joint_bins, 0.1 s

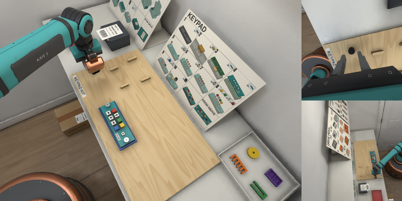R joints -34 11 90 0 78 126, 651 393 72, 0 -1 -100, 100 -4 0, 36. Camera 549 -165 721, 31 37 -87, 84 -54 7

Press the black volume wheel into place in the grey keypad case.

128 128 128 128 128 128 83
